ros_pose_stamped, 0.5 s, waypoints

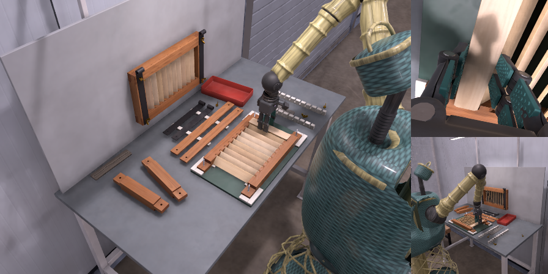R 524 -202 55, 0 0 -100, -7 100 0, 39. Base. Camera -73 884 1127, 48 -54 -69, -75 -66 0
pose: {position: {x: 0.5236, y: -0.2024, z: 0.0555}, orientation: {x: 0.035, y: -0.999, z: 0.000, w: 0.001}}
gripper: {position: 0.0393}
base: {forward: 0.0000, left: 0.0000, turn_left: 0.000}

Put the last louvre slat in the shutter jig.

pose: {position: {x: 0.5237, y: -0.2028, z: 0.0617}, orientation: {x: 0.035, y: -0.999, z: 0.000, w: 0.001}}
gripper: {position: 0.0495}
base: {forward: 0.0004, left: 0.0001, turn_left: -0.001}
